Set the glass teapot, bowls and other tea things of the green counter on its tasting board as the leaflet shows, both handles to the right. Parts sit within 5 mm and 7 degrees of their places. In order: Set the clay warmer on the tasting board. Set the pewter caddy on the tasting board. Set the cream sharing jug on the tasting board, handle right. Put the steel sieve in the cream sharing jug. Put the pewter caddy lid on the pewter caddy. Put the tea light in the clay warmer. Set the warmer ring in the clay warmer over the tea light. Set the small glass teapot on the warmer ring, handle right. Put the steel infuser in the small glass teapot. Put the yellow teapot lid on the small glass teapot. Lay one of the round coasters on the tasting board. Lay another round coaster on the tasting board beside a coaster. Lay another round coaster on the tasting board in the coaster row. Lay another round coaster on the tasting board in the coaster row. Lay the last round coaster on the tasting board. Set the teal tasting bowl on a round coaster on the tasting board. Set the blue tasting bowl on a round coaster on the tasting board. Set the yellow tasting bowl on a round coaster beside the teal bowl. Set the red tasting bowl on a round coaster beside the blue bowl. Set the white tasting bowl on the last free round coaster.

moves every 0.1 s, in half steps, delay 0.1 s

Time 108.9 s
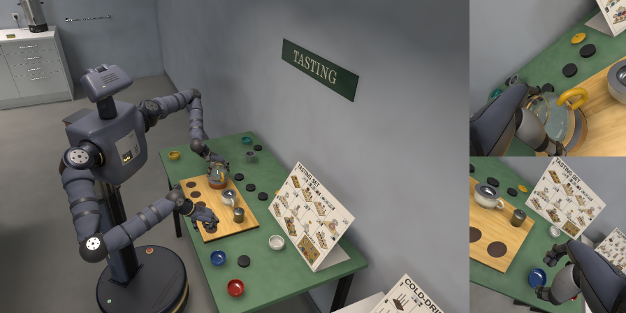C534 R472752494500600500596500529044t515517624i524576625m506576625r490540566l479539559e389711432 L480771613500600500410500456096t515511623i521394624m504396626r487399622l472401605e445685672

hold
hold
L498502501
L496502500
hold
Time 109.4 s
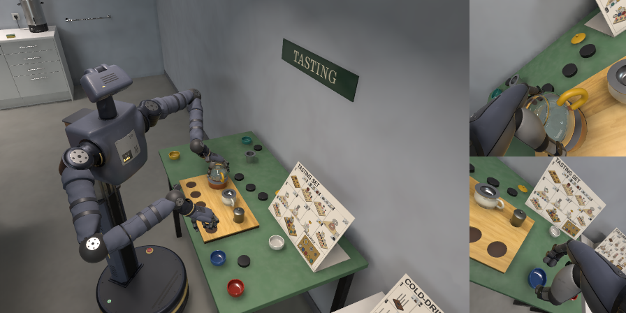C534 R472752493500600500596500529044t515517624i524576625m506576625r490540566l479539559e389711432 L480771613500600500410500456096t515511623i522394624m504396626r487399622l472401605e445685672

Lt500480504i498512503m501509501r500504501l500499500
Lt500493501i499504501m500503500r500501500
Lt500501500i500499500m500499500r500499500
Lt500502500i500498499m500498499r500498500l500499499
Lt500503499i500498498m500497498r500497500l500498499
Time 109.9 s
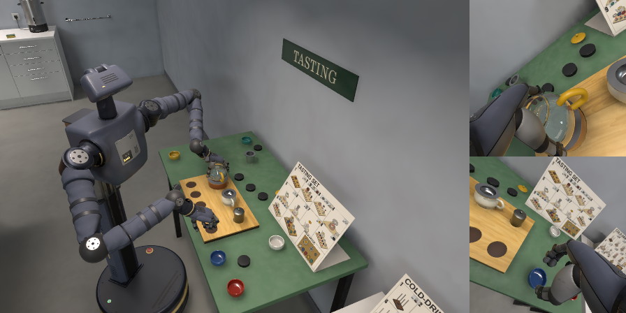C534 R472752494500600500596500529044t515517624i524576625m506576625r490540566l479539559e389711432 L480771613500600500410500456096t515516622i522389622m504394625r487397622l472400605e445685672

Lt500501500i500496497m500496498r500496499l500497499
Lt500507496i499490492m500489494r500487494l500486491
Lt505510493i499487489m500490494
Lt501508493r500491495
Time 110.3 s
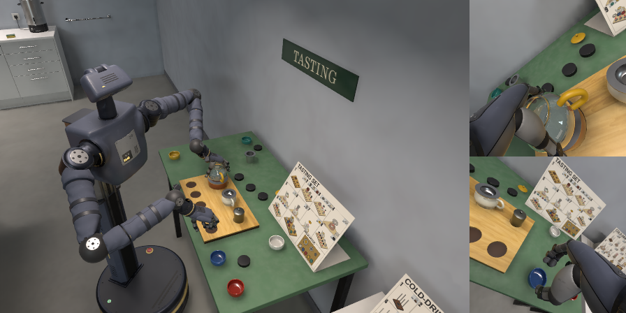C534 R472752494500600500596500529044t515517624i524576625m506576625r490540566l479539559e389711432 L480771613500600500410500456096t516525617i521382616m504384620r487386617l473390598e445685672

Lt499502498i500498498r500496497
Lt497498502i500504504l499497497
Lt498498501
Lt500499500
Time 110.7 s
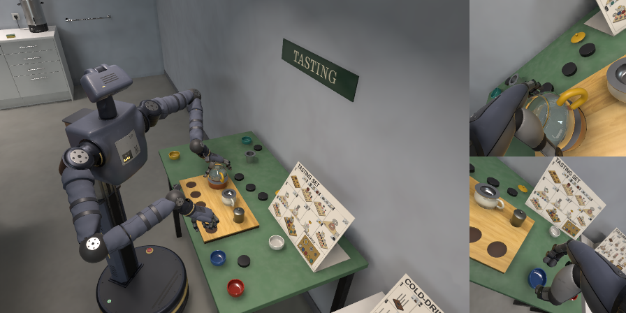C534 R472752494500600500596500529044t515517624i524576625m506576625r490540566l479539559e389711432 L480771613500600500410500456096t515526616i521380615m504382618r487382615l472387596e445685672

Lt500498500
L500496500
L500476500
L500452500
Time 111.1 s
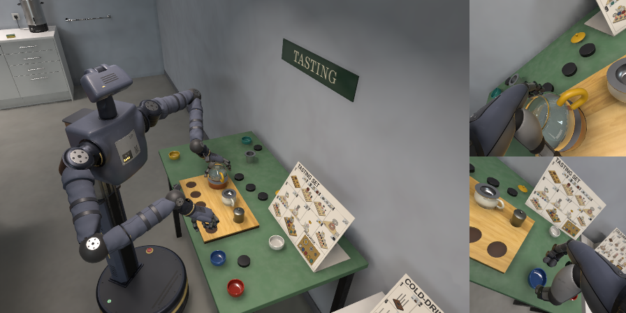C534 R472752494500600500596500529044t515517624i524576625m506576625r490540566l479539559e389711432 L480770613500600500410500456096t515524616i521382617m504382618r487382614l472387596e444684672

L500428500
L502416504500502500500
L516434524
L536462546500504500500t500499501i500505503m500504503r500503503l500508506
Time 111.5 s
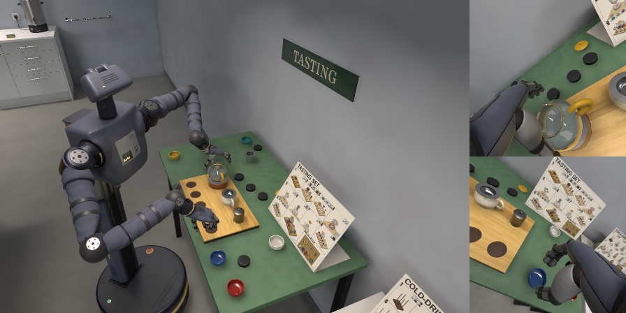C534 R472752493500600500596500529044t515517624i524576625m506576625r490540566l479539559e389711432 L480755613500600500410500457096t515524616i521382617m504382618r487382614l472387596e437678677

L553484567500506500500t500489506i500512507m500511507r500511507l500516510
L562496578500506500500t500488507i500512507m500512507r500512507
L565506584500506500500i500512505m500512504r500513504
L564516582499506498500t501494503i500512503m500512502r500513501l500501501
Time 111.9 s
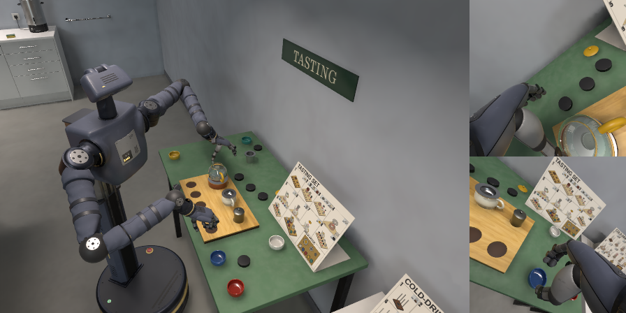C534 R472752494500600500596500529044t515517624i524576625m506576625r490540566l479539559e389711432 L492752628499600500408499460096t515514622i521393623m504393625r487392621l472402606e427673681

L564520582499506498500t500488502i500509501m500505500r500506500l500501500e483498507
L564524582500506500500t500490501i500506500m500505500r500505500e494504502
L564524582502506499500t500494500m500504500
L563526580501506497500t500498500i500502500m500502500
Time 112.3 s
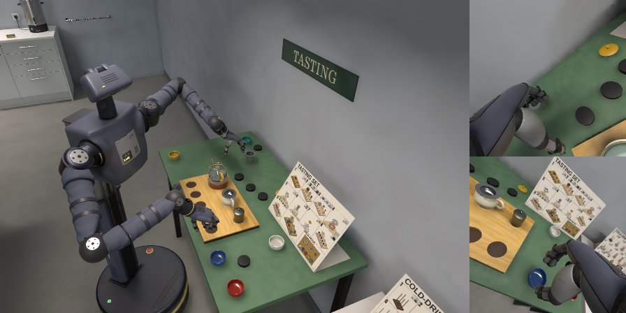C534 R472752494500600500596500529044t515517624i524576625m506576625r490540566l479539559e389711432 L506756646499600500406499465084t515502624i521405625m504402625r487402622l473407608e425673682

L563526580499506498500i501500500m500502500
L563526580500506500500
L562528576502506499500i500499500
L554532569501506497500
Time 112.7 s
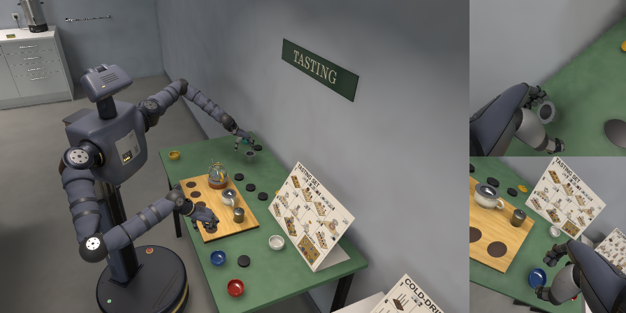C534 R472752494500600500596500529044t515517624i524576625m506576625r490540566l479539559e389711432 L520762663499600500405499469082t515501625i521405625m504404625r487404622l473407608e431675680

L537540548
L519542525500502500500
L507528508
hold
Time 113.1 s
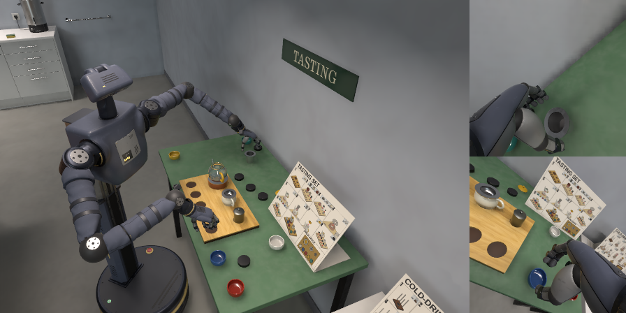C534 R472752494500600500596500529044t515517624i524576625m506576625r490540566l479539559e389711432 L527770672499600499404499472082t515501625i521404625m504405625r487404622l473407608e437678677

hold
hold
hold
L500514500
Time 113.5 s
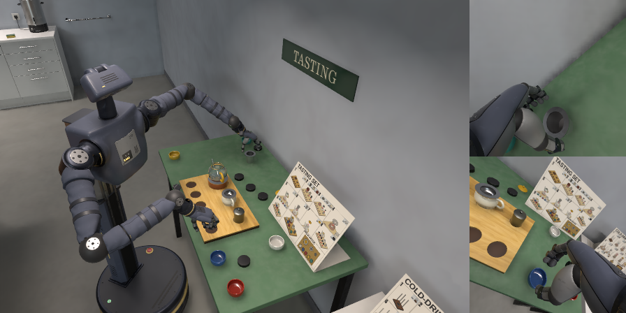C534 R472752494500600500596500529044t515517624i524576625m506576625r490540566l479539559e389711432 L527771672500600500404500472082t515501625i521404625m504405625r487404622l473407608e437678677

L500530500
L499536498
L500534500
L498530501
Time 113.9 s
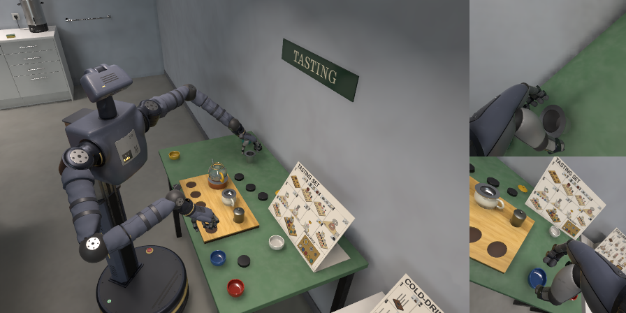C534 R472752494500600500596500529044t515517624i524576625m506576625r490540566l479539559e389711432 L527777672500600500404500472082t515501625i521404625m504405625r487404622l473407608e440681675

L497526499
L500514500
L500504500
hold
